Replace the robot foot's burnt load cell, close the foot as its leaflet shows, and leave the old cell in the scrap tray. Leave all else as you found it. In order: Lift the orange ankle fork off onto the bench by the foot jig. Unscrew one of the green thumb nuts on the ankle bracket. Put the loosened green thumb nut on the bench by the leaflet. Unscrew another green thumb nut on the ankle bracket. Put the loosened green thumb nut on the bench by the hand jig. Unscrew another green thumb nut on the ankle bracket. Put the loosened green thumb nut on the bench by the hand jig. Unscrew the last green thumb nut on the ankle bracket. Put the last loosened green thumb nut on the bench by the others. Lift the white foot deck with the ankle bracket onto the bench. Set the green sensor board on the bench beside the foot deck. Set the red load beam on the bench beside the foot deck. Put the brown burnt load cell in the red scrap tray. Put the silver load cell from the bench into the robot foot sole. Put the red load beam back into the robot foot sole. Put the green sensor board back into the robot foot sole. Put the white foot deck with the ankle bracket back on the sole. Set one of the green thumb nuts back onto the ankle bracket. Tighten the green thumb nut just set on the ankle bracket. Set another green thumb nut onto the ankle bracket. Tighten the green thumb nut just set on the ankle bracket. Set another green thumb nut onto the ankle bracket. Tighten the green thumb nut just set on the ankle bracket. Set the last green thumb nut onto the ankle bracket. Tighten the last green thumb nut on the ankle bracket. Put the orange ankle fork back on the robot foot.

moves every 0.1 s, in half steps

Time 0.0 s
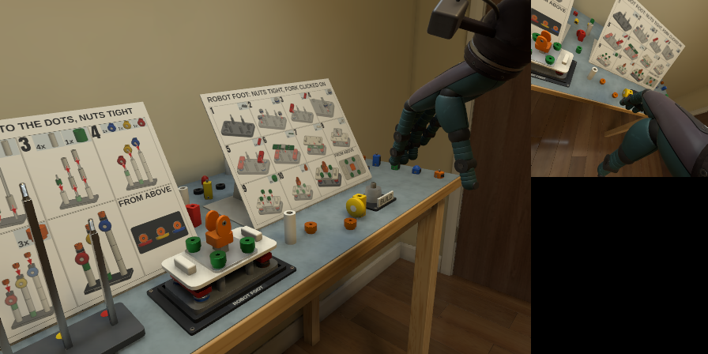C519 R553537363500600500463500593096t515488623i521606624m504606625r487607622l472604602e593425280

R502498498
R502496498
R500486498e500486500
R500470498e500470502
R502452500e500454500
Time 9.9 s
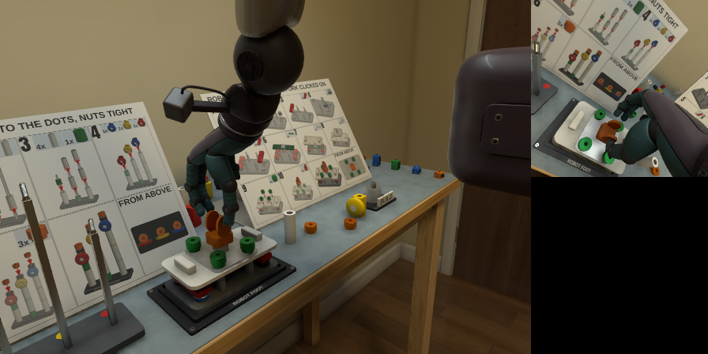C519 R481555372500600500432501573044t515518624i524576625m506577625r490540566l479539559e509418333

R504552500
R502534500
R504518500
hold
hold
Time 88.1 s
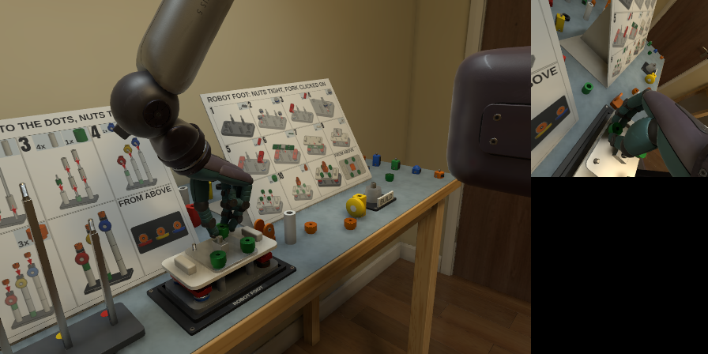C519 R480564383499600500553500585015t516531624i523561625m506561625r490541557l478541551e514438373

R506498502500352500500t500519494r500502499
R506498502500352500500t500519494
R506498502500354498500t500518494i500497499e552466527
R506500502500356498500t500517495i500498499m499494498e581486567
R504500502502356500500t500516495
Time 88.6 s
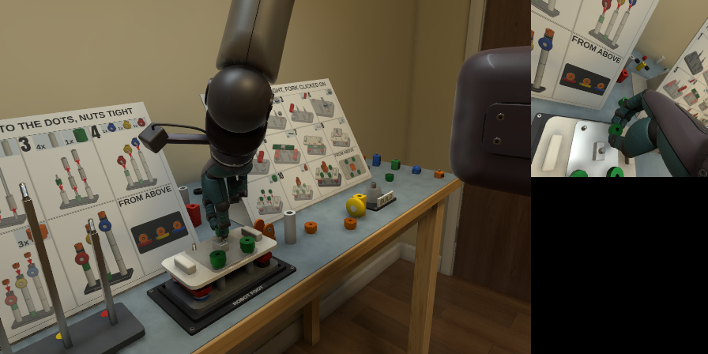C519 R480564383500600499456501590015t515531625i523560625m507561625r490543556l478542551e522430375

R504498502500354502500i500499499e625512601
R502498502500352502500t499516495i500498499m500495498
R502500500500352502500t499517495
R502500502502350502500t499519494i499497499m500493497
R502500504502352504500t500520493i499497499
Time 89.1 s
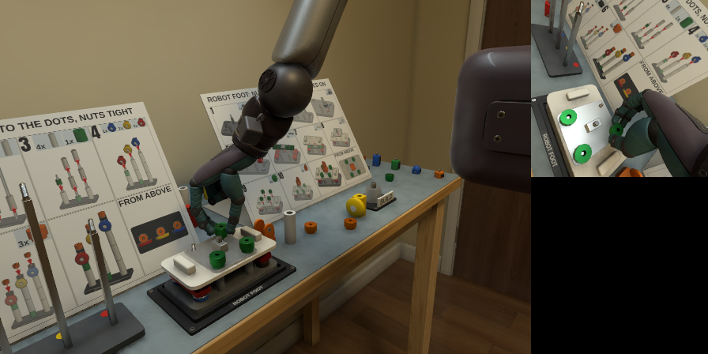C519 R480564382501600498401501510015t514531625i523560624m506561625r490543556l478542551e548435395

R502498508502352504500e657654592
R502498510502354504500t502521493e603660565
R500498508502352504500t502522492i500497499m500492496e540648540
R498498504500352504500t501524491i499495498m500491496e478618520
R498498502498352502500t499525491i499494498m500490496
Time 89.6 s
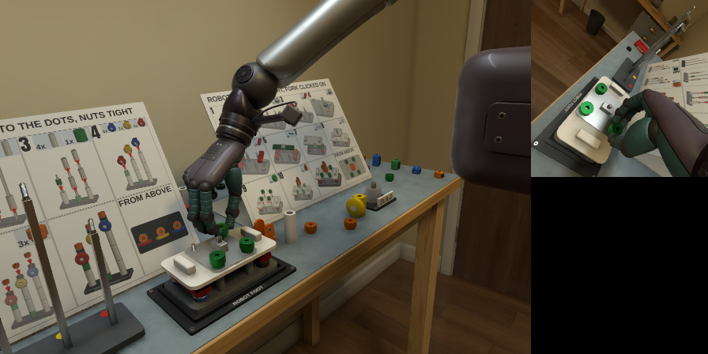C519 R480564383500600501439501420014t517532624i524561624m506561625r490543556l478542551e566463407

R498498498498352500500t499526491i499492498
R498498498498352500500t499527490i499490497m499488495
R500498496500354500500t498525490e374534469
R500500496500366500500t498521492i498492498m499489496
R502500498500382498500t497518493i498494498m500491496
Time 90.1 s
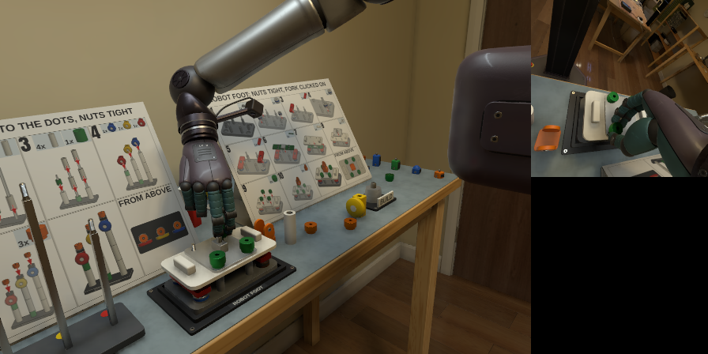C519 R480564383499600501535501406014t517533624i524561624m506561625r490543556l478542551e545471404

R502498498500418498500t497516495i499495499m500492497
R502500498500454498500t497515495i499496499
Rt497515495i499497499
Rt498514495i499497499m500493497
Rt498513496i500498499
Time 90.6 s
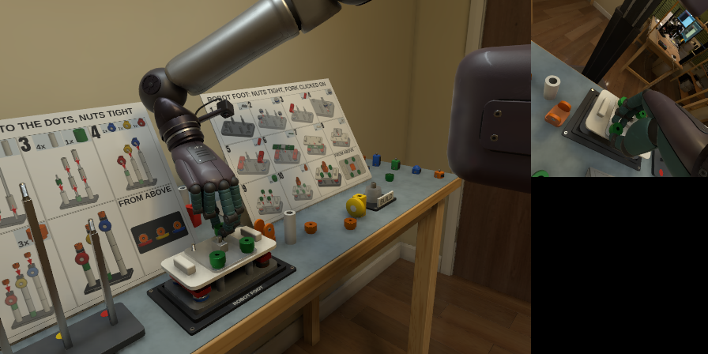C519 R480564383500600500565500424015t515532624i523561625m506562625r490543556l478542551e537471401

Rt498514496i500497499
R502498498t499508498i500498500m500496499
R502498498500504500500t500501500i499500500m500499500
R502494498500518500500t500498500i499502500m500502500
R502490498500544500500t500496500i500504500m500504500
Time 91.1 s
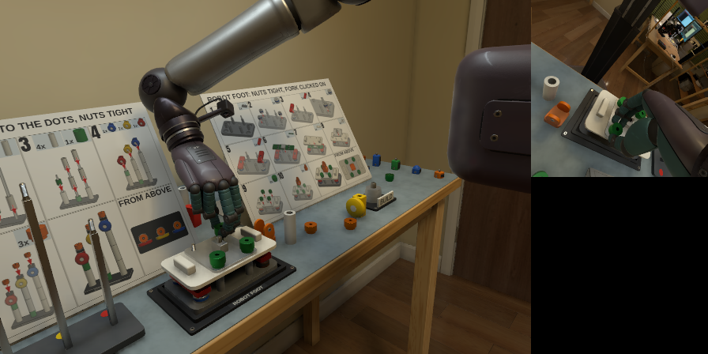C519 R480564383500600500563500423018t515530625i523562625m506563626r490543556l478542551e538471401

R502488498500576500500t500494499i500507500m500507499r500499502l500499501
R504490500500610500500r500499504l501498503e590494533
R504494500500634500500t500497500i500503501m500503500l501497504e616488535
R502496502498648502500r500499506l501499505
R502496500498654502500l500499504
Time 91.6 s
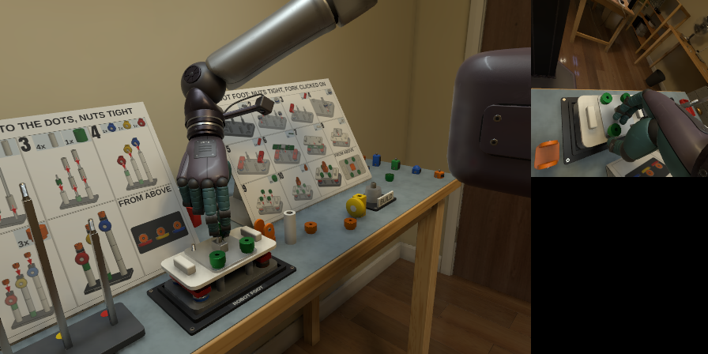C519 R480563383501600501496501400030t515524624i523569626m506569625r490541561l479539555e555469406

R502496500498656502500t500501500r500499505
R502496500498656502500r500500502l500500502
R502496498500656502500r500500502l500500502
R502498496500656502500
R502498496500656502500
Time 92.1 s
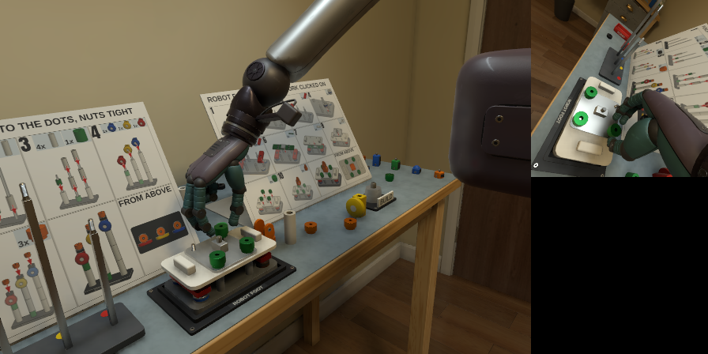C519 R480563382502600500410501457029t515525624i523568626m506569625r490541566l478539559e566449404

R502496500500654504500e327354388
R502492508504652502500e317388372
R506492514506648500500e327426368
R508494514508640498500e345454372
R508496508506636498500e367474379
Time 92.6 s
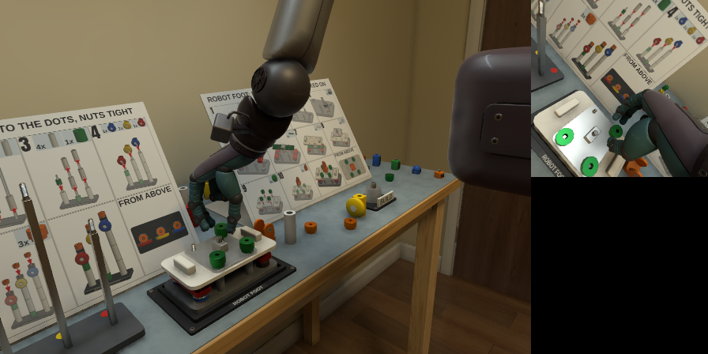C519 R480563382499600497417501556029t515525624i523568626m506569625r490541566l478539559e533428383

R508496504506632498500e389490391
R506496500504630498500e421508429
R504496498502634496500e444526463
R504498496500640496500
R506502492498648496500
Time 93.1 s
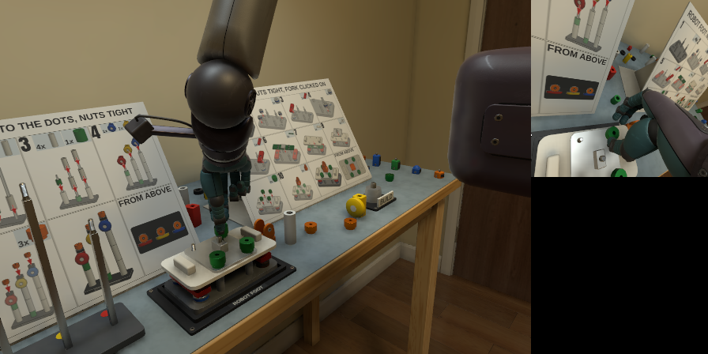C519 R480562384498600500496500600029t515525624i523568626m506569625r490541566l478539559e517430370

R504502490498652498500
R502502490498654498500
R502500492496656498500
R502500492496656498500
R502502494496656500500
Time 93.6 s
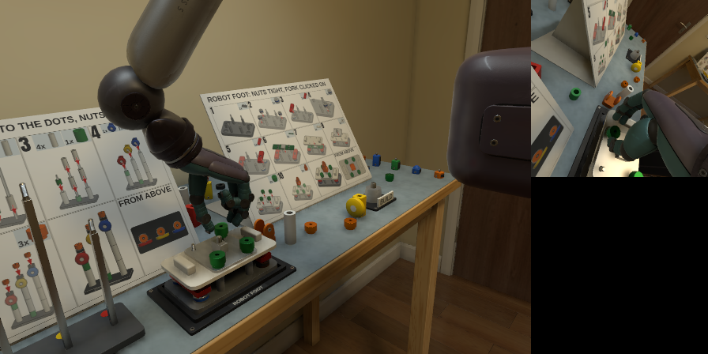C519 R481562384499600501586500551029t515525624i523568626m506569625r490541566l478539559e513441374

R498506494498648500500
R498508496498634500500
R498508498498606500500e525548548
R500506500498566500500e522534536
hold
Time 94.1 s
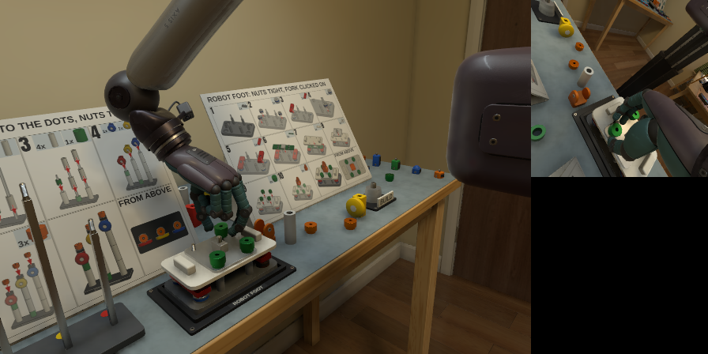C519 R481564383500600500595500469029t515525624i523568626m506569625r490541566l478539559e516452383

R500500500
hold
hold
Rt500505500i500494500m500495500
hold
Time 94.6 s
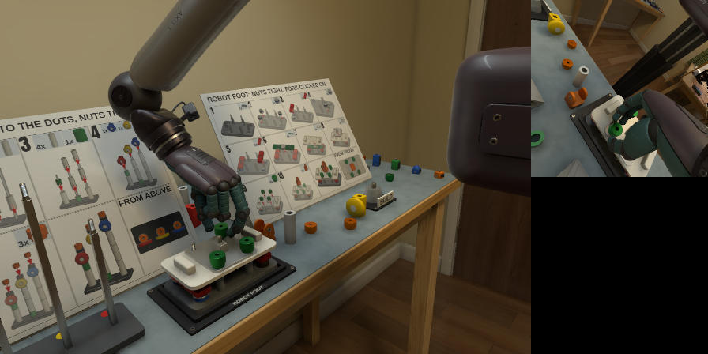C519 R480564383500600500593500464024t515527624i523566626m506567625r490541566l478539559e517453384

Rt500505500i500494500m500495500
Rt500504500i500497500m500495500
Rt501507498i500495498m500496498
Rt502520493i499489496m499491496r500500497l501501498
R502498500500498500500t503530487i498485494m499487493
R502498498500482500500t503527489i498487495l501501497
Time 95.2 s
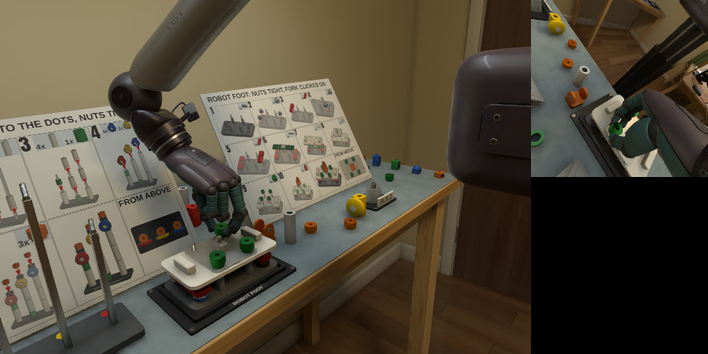C519 R480564383500600500593500465014t516532624i524560625m506561624r491541564l479540558e517453384

R504498496500458500500t503527489i497486495m500487494r499500497
R504498496500422502500l500500498
R506498496500390502500t502524490m500488495r500500497l500500498
R506498498500368500500t501522492i498488496m499490496r500500497l500500498
R506498498500356500500t501520493i498490497m499492497l500501498
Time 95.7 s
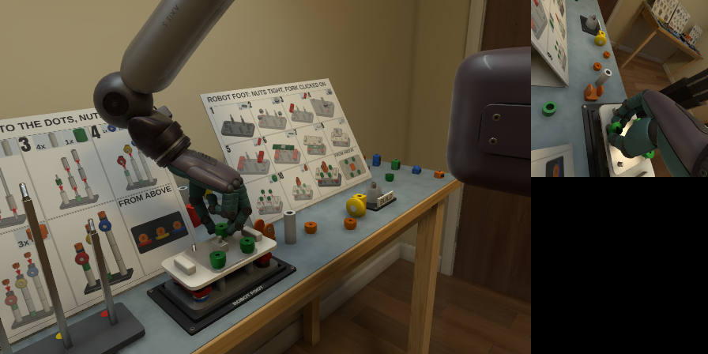C519 R480564383499600500598501517013t516532624i524560625m506561624r490541560l479540555e514448379

R504498498500352498500t500518494i498491497m499493497r500501497l500501498
R506498500500352500500t500516495i498492498m500494498l500501498e502438462
R506498500500352500500t500514496i499493498m500495499r500501498l500501498
R506498502502352500500t499513496m501496499r500501498l500501498
R504498502502352500500t499513496i499494498
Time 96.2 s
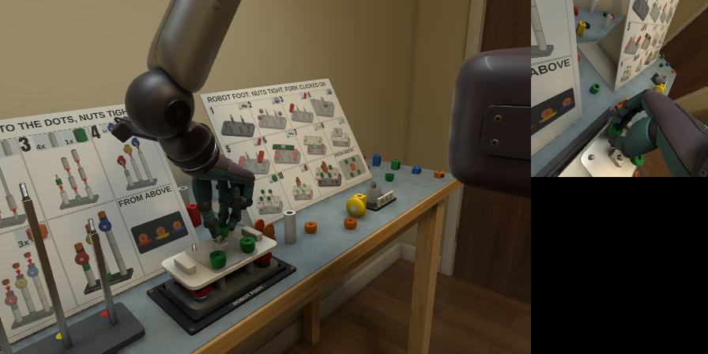C519 R480564383499600500537500593014t516531624i523560625m506561625r490542557l478542551e514436372

R504498502500352500500t499511496i499496498m500497498r499501499e536454502
R504498500500354498500t500511497i499497499m500498499e552466529
R506500500500356498500t501512497e581486569
R506498500500356500500t501518495i499495499m500496499
R504498500500356502500t502522492i499492497m500493497e623510601
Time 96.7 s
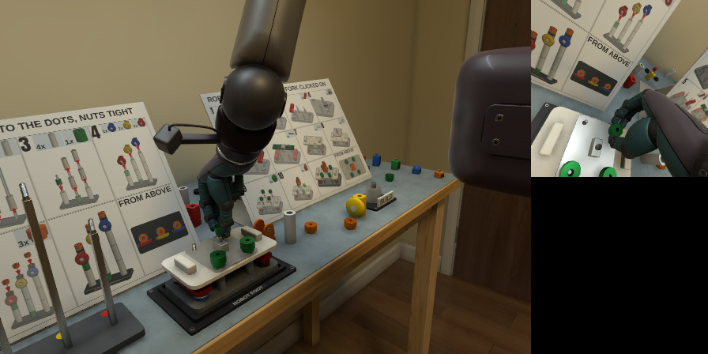C519 R480564383501600500441501581015t515530624i523559625m506561625r489542556l478542551e526430378

R504498500500354502500t501521493m500494497r500501500
R502500500500352502500t500519494i499493498
R502498500500352502500t500518494i499494498m500495498
R504498502500352502500
R504498506502352502500t502517495i499496499e657650594
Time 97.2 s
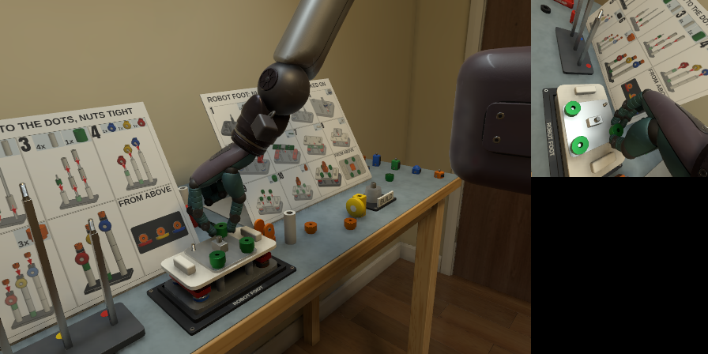C519 R480564382501600499400501492014t513530624i523558625m506561624r490543556l478542551e555439399

R504498508502352504500t503517495m500496498
R502498508500354504500
R500498506498354504500t501516495
R500498504498354502500
R498498500498352502500t499515495i499494497
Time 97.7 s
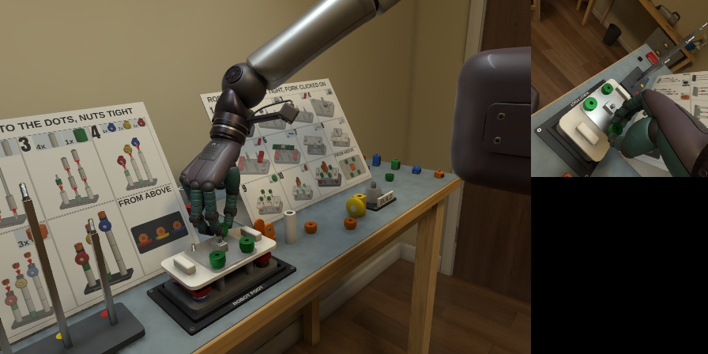C519 R480564383500600501455501411014t517532624i523560626m506561624r490543556l478542551e564466408

R498498498498352500500t498516495i499492497m500494498
R500498498498352500500t498517494i499491496m499493497
R502498498500364498500t499521492i498489496m499491496
R502498498500380498500t499522492i498489496m499490496
R502498500500416498500t500524491i498488496m500489496
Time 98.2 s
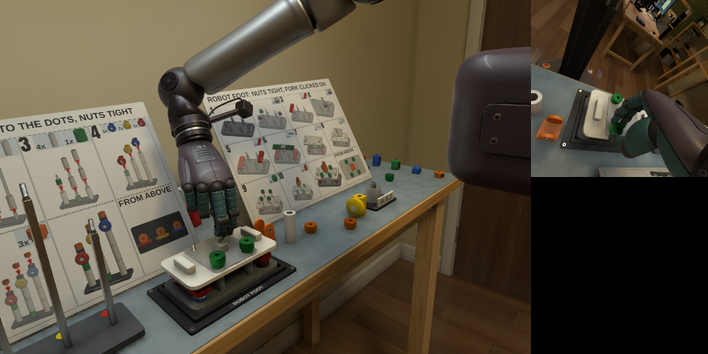C519 R480564383499600500548500412014t516532624i524560625m506562624r490543556l478542551e541471402

R502498500500452498500
hold
R504498498500492500500t500521492i497490496m500490496
Rt500519493i498492497m500492497
Rt500516494m500493497
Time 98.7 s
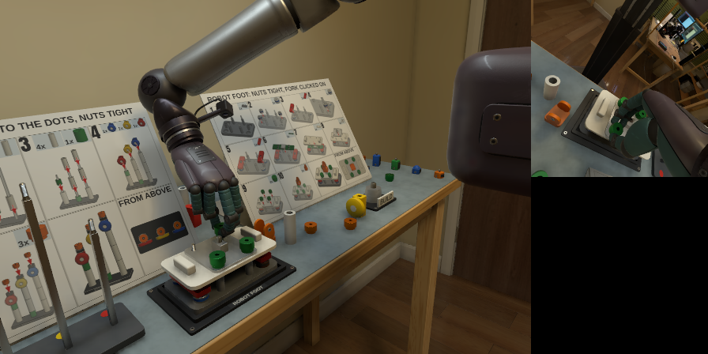C519 R480564383500600500566500424014t515532624i524559625m507562625r490543556l478542551e537471400

Rt500516495i499493498
Rt500512496i499495498m499495498
R502498500500504500500t500504499i499499500m500498500
R502496500500512500500t500499500i500501500m500501500e512510506
R502490500500534500500t500497500i500503500m501503500
R502488500500560500500t500496500i500505500m500505500
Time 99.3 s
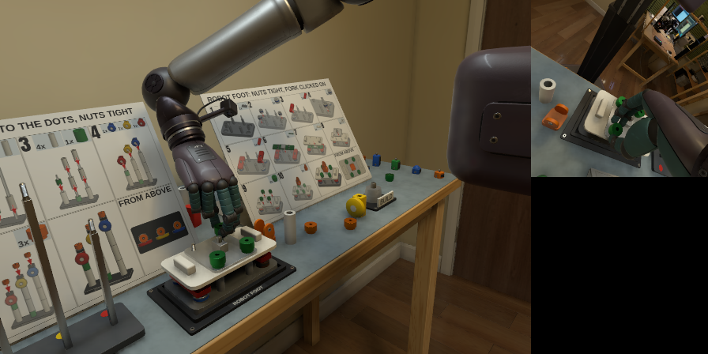C519 R480563383500600500557500418019t515529624i524562625m507564625r490543556l478542551e538471401

R502488500500596500500t500495500i500508500m500506500r500498504l501498503
R502492500500626502500m500504500r500499504l500499503
R502496500500644502500t500498500i500504500m500502500r500498507l501498506
R504496500498654502500r500500504l500499504e630466525
R504496498498656502500r500500504
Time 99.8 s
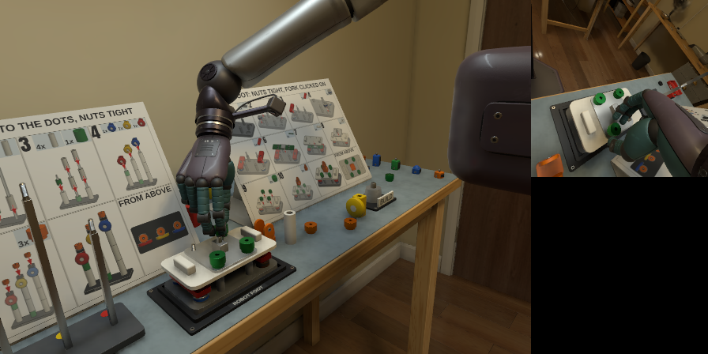C519 R480563383500600501472501404029t515525624i524569625m507569625r490541563l478540557e558467407

R502496498498658502500r500500502l500500502
R502496498498658502500r500500502
R502498496498658502500l501500502
R502500496498658502500r500500501
R502498498500658502500r500499501e341348398
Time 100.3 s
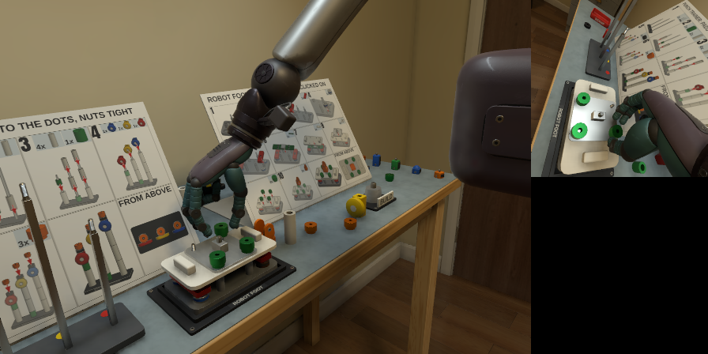C519 R480563381501600498402501480029t515525624i524569625m507569625r490541565l479540559e562445402

R502494504502654502500
R506494512506650502500r500499501
R508496514506646500500
R510498510506642498500
R508502506506634496500
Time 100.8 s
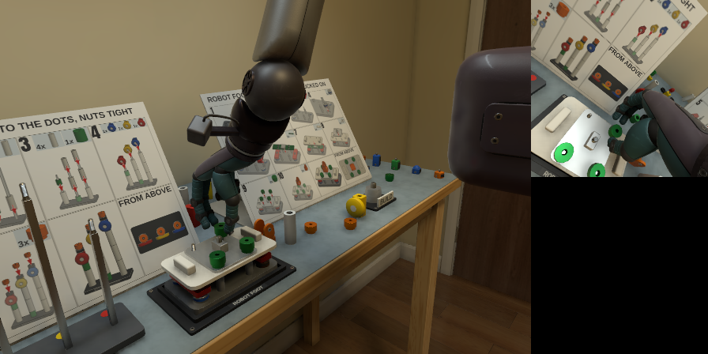C519 R480563383498600498432501574029t515525624i524569625m507569625r490540566l479540559e530428380

R508506502504624496500e403506415
R506508498502596496500
R508506496502560496500
hold
R504500496
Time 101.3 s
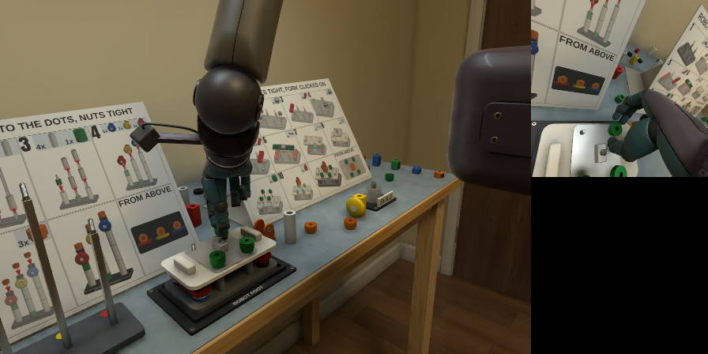C519 R480564383500600500478500598029t515525624i524569625m507569625r490540566l479540559e517429369

hold
hold
hold
Rt500504500i500496500m500495500
hold
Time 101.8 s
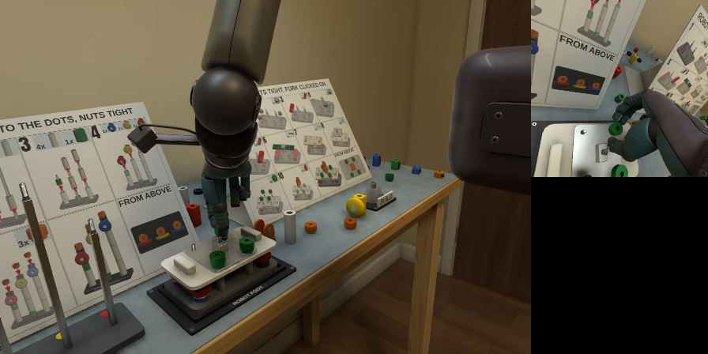C519 R480564383500600500478500598026t515526624i524567625m507567625r490540566l479540559e516430369

Ri500496500m500495500
Rt500503500i500496500m500495500
Rt500503500i500496500
Rt500503500
Rm499497499
Rt502514496i498494498m499492497r500501498l500500499
Rt503525491i498489496m499487494r500500497l500500497
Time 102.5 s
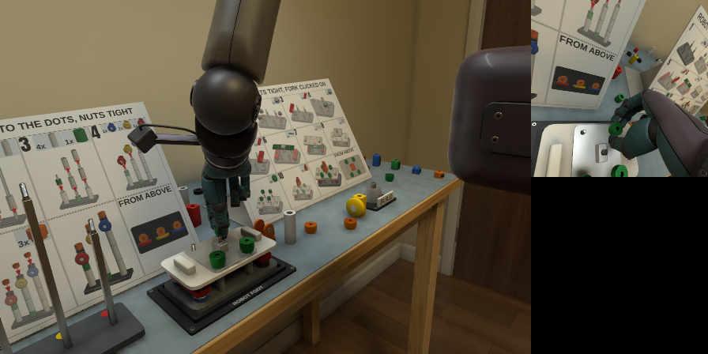C519 R480564383500600500478500598017t515530624i524562625m506562626r490540566l479540559e516430369

Rt503526490i498488496m499487494
R504498500500496502500i498488496m499486494r500500497
R504498502500480502500t502518494i498491497m500490496r500500497l501501498
R504498504500456502500t502516495l501501498
R506498504500422500500t501515496i499492498m500492497r500500497l501501498e555498557
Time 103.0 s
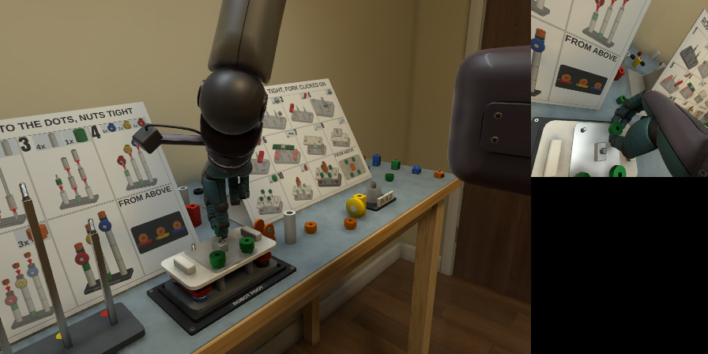C519 R480564383500600500469500595014t515531624i523561625m506560625r490540561l479540555e518429370

R504498502500394500500t500513496i499493498m500494497l500500498e585504583
R502498502500374500500i499494498r500501497l500500498
R502498500500364502500t499513496m500495498l500500498
R502498498500360502500t499514496r500501498l500501498
R502500498500358502500t500516495r500501498
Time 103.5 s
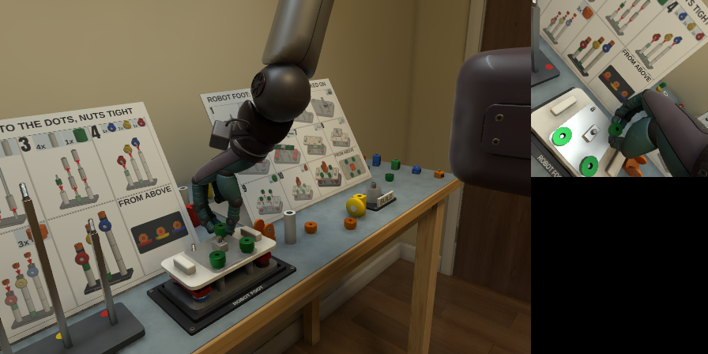C519 R480564383500600499409501542015t515530624i523561625m506559625r490541558l478541552e537431387

R502500498500356502500t501517495m500494498
R502500502502358502500t502516495r500501499e685644612
R504498504502358502500t503517495r499502499e649664588
R502498504502360504500
R502498502498358504500
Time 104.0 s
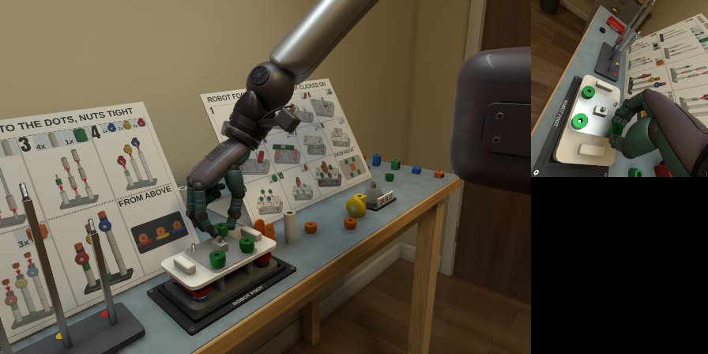C519 R480564383501600501416501447015t515531624i523561625m507559625r490543556l478542551e567454406

R500498500498358502500t501517494i499493498m499493497
R500498498498358500500
R500498496498358500500
R500498496498358500500t499516495i499491497
R500498494498358498500t499517495i499490497m500491496
